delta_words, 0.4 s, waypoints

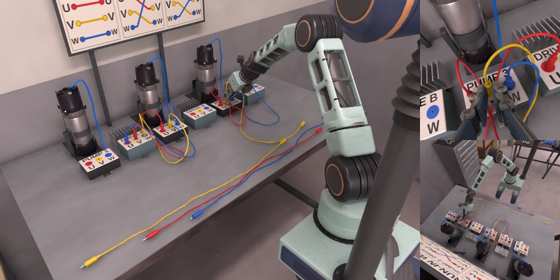R 54 634 1262, -36 74 58, 85 -1 53, 11. Base. Camera 715, -2 56 83, 100 4 0

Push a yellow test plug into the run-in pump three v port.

R right 1 down 10 near 1 close 11 B500500500
